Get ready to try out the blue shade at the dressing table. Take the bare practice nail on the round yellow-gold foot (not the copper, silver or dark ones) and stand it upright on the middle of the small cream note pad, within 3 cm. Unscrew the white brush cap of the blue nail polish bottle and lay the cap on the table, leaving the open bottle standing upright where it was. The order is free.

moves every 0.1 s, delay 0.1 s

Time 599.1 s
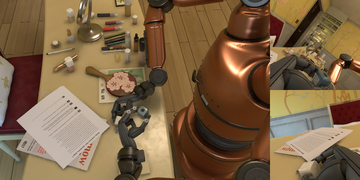C555 R485710362478550416403500526014t514520604i513556605m506538553r492536547e525647458 L504663343564500577577500436024t513482605i520445606m505445606r491464547e567648289

hold
hold
hold
hold
Rt500512497i501488496
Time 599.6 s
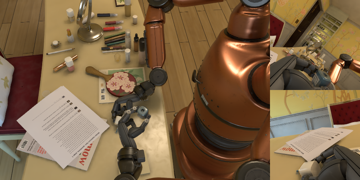C555 R485710362478550416403500526014t514520604i513556605m506538553r492536547e525647458 L504663343564500577577500436024t513482605i520445606m505445606r491464547e567648289

Rt500503499i500496499
Rt500499500i500501500
Rt500497500i500503500
Rt500495500i501506500
R500499500t499488500i500513500m500499504r500499504
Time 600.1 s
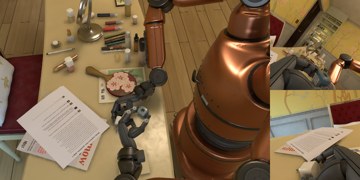C555 R485710362478550416403501526018t514518604i513559605m506538553r492536547e525647458 L504663343564500577577500436024t513482605i520445606m505445606r491464547e567648289

Rt499492500i500510500m500500505
Ri499505500m500500506r500499504
Rt499500500m500500505r500499505
Rm500499504
Rr500499503
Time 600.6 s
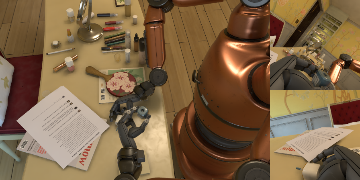C555 R485710362478550416403501526031t513509604i513569606m506537560r492534553e525647458 L504663343564500577577500436024t513482605i520445606m505445606r491464547e567648289

hold
R500498501r500500501
R502492505
R504484509501499500500
R505475511502497500500
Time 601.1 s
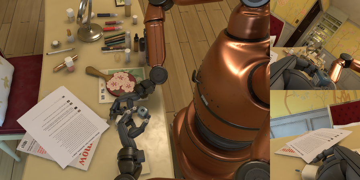C555 R485707364478550416403500526031t513510604i512569606m506536562r492534555e525645459 L504663343564500577577500436024t513482605i520445606m505445606r491464547e567648289

R506466510505494500500
R508458503512486500500
R509451496519478500500
R510447491523474500500
R510445487524473501500
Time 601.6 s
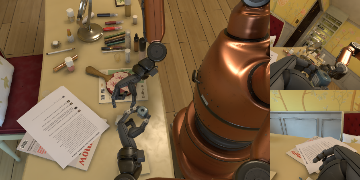C555 R490686366498568427400498500031t513510604i512569606m506536562r492534555e523616462 L504663344564500577577500436024t513482605i520445606m505445606r491464547e567648289

R511444486524472504500
R511443487523472507500
R511447486520474508500
R511451483517475508500
R513457476514476508500
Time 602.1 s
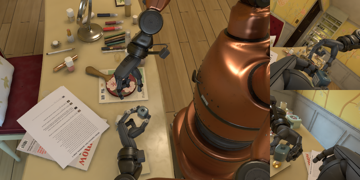C555 R496657359518593466414498450031t513510604i512569606m506536562r492534555e542569438 L504663343564500577577500436024t513482605i520445606m505445606r491464547e567648289

R515464469511477507500
R515482469507482505500
R513501473504488503500
R509517482502493501500
R505527491
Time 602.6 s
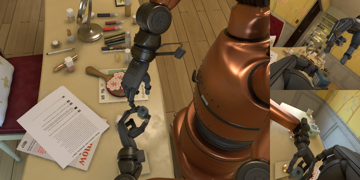C555 R503647345516598487435500424031t513510604i512569606m506536562r492534555e554562421 L504663343564500577577500436024t513482605i520445606m505445606r491464547e567648289

R501528498
R500523500
R500516501
R501510500
R501505500
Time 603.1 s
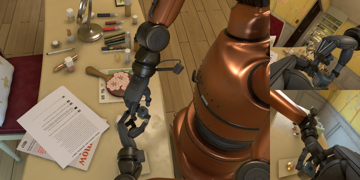C555 R504660344516598487436501423031t513510604i512569606m506536562r492534555e548568419 L504663343564500577577500436024t513482605i520445606m505445606r491464547e567648289

hold
hold
hold
hold
Rt500505500i500496500
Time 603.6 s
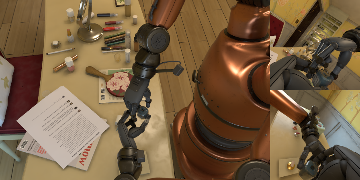C555 R504661344516598487436500423031t513510604i512569606m506536562r492534555e547568418 L504663343564500577577500436024t513482605i520445606m505445606r491464547e567648289

hold
Rt500505500i500495500
Rt500504500i500495500
Rt500504500i500494500
Rt500504500i500494500
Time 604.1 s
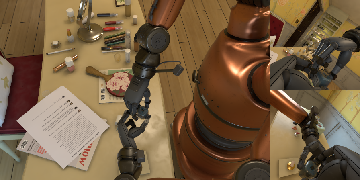C555 R504661344516598487436500423021t513516605i512563606m506536562r492534555e547568418 L504663343564500577577500436024t513482605i520445606m505445606r491464547e567648289

Rt500504500i500494500
Rt500499500i500494500
Rt500499500i501494500
Rt500506499i501494499
Rt501514497i502489496m500500498r500500498
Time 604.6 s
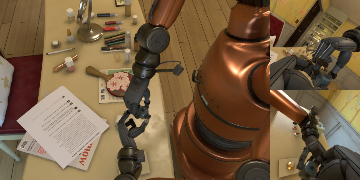C555 R504660344516598487436500423017t513516605i513556606m506536562r492534555e547568418 L504663344564500577577500436024t513482605i520445606m505445606r491464547e567648289

R501500500t501520495i502484494m500500497
Rr500500497
Ri502483495m500500497
Rr500500498
Rm500500497r500500498
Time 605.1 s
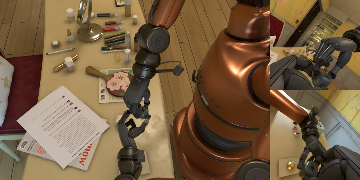C555 R504661344516598487436500423014t512519604i512556605m506536558r492534552e547568418 L504663343564500577577500436024t513482605i520445606m505445606r491464547e567648289

hold
Rt502518495m500500497r500500498
hold
Rm500501498r500500498 Lt501487497i499507498m500506498
Lt500498500i500501500m500501500
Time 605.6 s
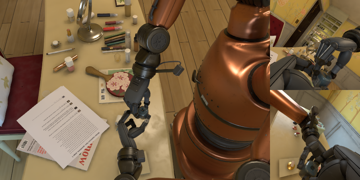C555 R504661344516598487436500423014t513519604i512556606m506536554r492534549e547568418 L504663343564500577577500436024t513482605i520445606m505445606r491464547e567648289

L501499500t500502500i500498500m500498500
Ri503483494m500501499r500501499 Lt500503500i500496500m500496500
Lt500506499i500490499m500491499r500501501
Lt500517499i500480499m500480499r500501504
Lt500512499i500483499m500483499r500501504
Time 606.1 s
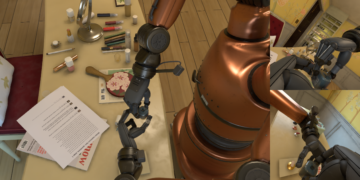C555 R504661344516598487436500423015t513519604i513556605m506538553r492535548e547568418 L504663343564500577577500436037t513488605i520437606m505438606r491464547e567648289

Rr499501499 Lt500507500i500491500m500490500r500501505
Lt500501500i500498500r500501504
Lr500501504
L500500499
R500499500 L499500498
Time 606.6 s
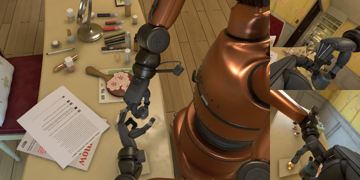C555 R504661344516598487436500423015t513519604i513556605m506538553r491536547e547568418 L504663343564500577577500436061t512498604i520424606m505424606r491466554e567648289

R501498501 L497499493
R504498505 L493499484
R507498510 L491498476499498500500
R509497518500501500500 L492498472498494500500
R503499525500505500500 L497497472497490500500
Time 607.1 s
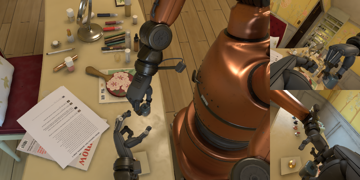C555 R506660347516598487435500424015t513519604i513556605m506538553r491536547e548567420 L500663335562501578578499438061t512498604i520424606m505424606r491466555e564647290

R487504531500510500500 L506495475494484500500
R471509534500515500500 L512495479492479500500e552489471
R459512534500519500500 L514495481492477500500
R453513534500521500500 L514495482493477500500
R451514535500521500500 L514496482492477500500
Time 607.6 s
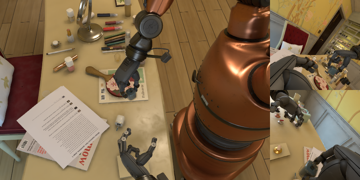C555 R492664364512598483418500443015t513519604i513556605m506538553r491536547e546566428 L503661323531512594595494469061t512498604i520424606m505424606r491466555e584641279

R453515535501521500500 L513496483492477500500
R452515535501521500500 L514495483492476500500
R453514533500521501500 L513495484492476500500
R451514535500522501500 L513495483492476500500
R451514536500521501500 L512495483493477500500
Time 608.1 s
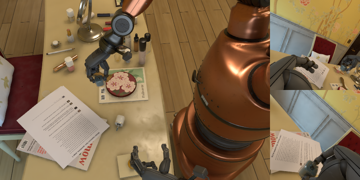C555 R466672384505598480402501480015t513519604i513556605m506538553r491536547e539574425 L509659313488527596599493515061t512498604i520424606m505424606r491466555e612630274

R451515536500521501500 L513495484493477500500
R452516536500522500500 L513495485492477500500
R453514535500521500500 L513495485492478500500
R455514533501520501500 L511496487493481500500
R457516532501519501500 L508497491495486500500
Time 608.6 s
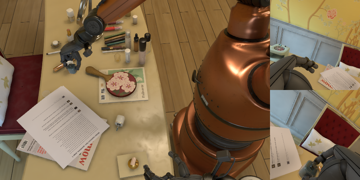C555 R439681405497598479402501520015t513519604i513556605m506538553r491536547e531592414 L515657304450540577583498556061t512498604i520424606m505424606r491466555e631618277

R465521525500516501500 L504498495498491500500
R478531515500510501500 L502499498499496500500
R489537506500505500500 L501499500
R496539503
R499536502
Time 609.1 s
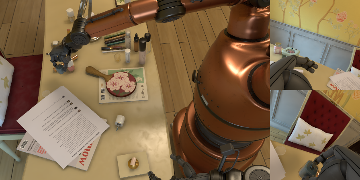C555 R426696414493598481408501540015t513519604i513556605m506538553r491536547e524621414 L516656302441542569576500565061t512498604i520424606m505424606r491466555e635613279

R499527501
R500519501
R500511500500500501500
R500505500
hold
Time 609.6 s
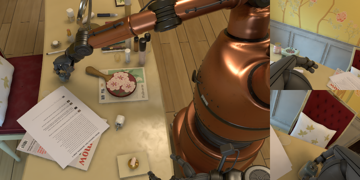C555 R425708414492598481408500540015t513519604i513555605m506538553r491536547e524634418 L516656302442542569576500565061t512498604i520424606m505424606r491466555e635613279

hold
Rt501511498i501490497
R501501500t500502500i500498500
Rt500498500i500502500
Rt500497500i500504500
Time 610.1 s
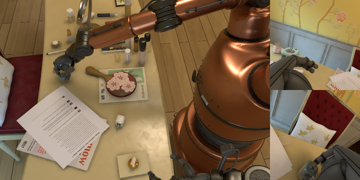C555 R425708414492598481408500540017t513518605i512556605m506538553r491536547e524634417 L516656302442542569576500565061t512498604i520424606m505424606r491466555e635613279

Rt500493500i500509500m500500501r500499501
Rt500491500i500512500m500499505r500499504
Rt500495500i500508500r500500505
Rm500500505r501499505
Rm500500505r501499504
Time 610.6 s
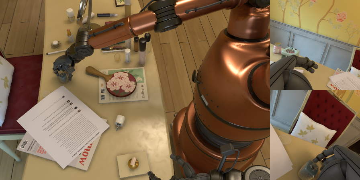C555 R425709414492598481408500540030t513510605i512568605m506537557r491535551e524634417 L516656302442542569576500565061t512498604i520424606m505424606r491466555e635613279

Rr500499503
Rm499499503r500500502
hold
R500497500m500500501r500500501
R500491499
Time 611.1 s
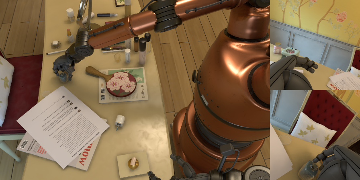C555 R425708414492598481408500540030t513510604i512568605m505536562r492534555e524634417 L516656302442542569576500565061t512498604i520424606m505424606r491466555e635613279

R500482499
R501471500
R501462500e503469489
R501459500e503470491
R500459499
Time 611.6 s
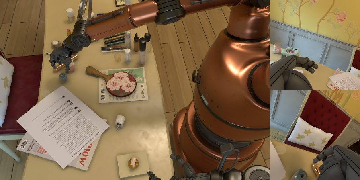C555 R425694414492598481408500540030t513510604i512568605m505537562r492534555e524623414 L516656302442542569576500565061t512498604i520424606m505424606r491466555e635613279

R499462500
R499467500
R500476501
R500485500
hold
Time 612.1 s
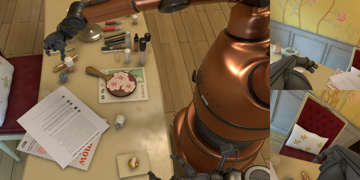C555 R425677414492598481408500540030t513510604i512568605m505537562r492534555e526610412 L516656302442542569576500565061t512498604i520424606m505424606r491466555e635613279

R500499500
hold
hold
hold
hold
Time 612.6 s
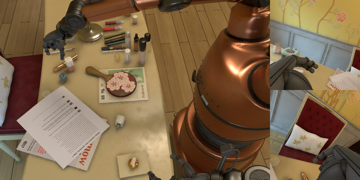C555 R425676414492598481408500540030t513510604i512568605m505537562r492534555e526610412 L516656302442542569576500565061t512498604i520424606m505424606r491466555e635613279

hold
hold
hold
hold
hold
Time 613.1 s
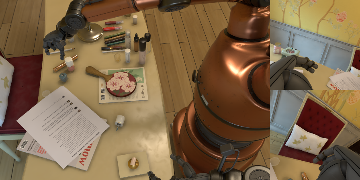C555 R425676414492598481408500540030t513510604i512568605m505537562r492534555e526610412 L516656302442542569576500565061t512498604i520424606m505424606r491466555e635613279

hold
hold
hold
hold
hold
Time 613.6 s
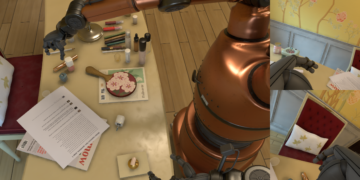C555 R425676414492598481408500540030t513510604i512568605m505537562r492534555e526610412 L516656302442542569576500565061t512498604i520424606m505424606r491466555e635613279

done
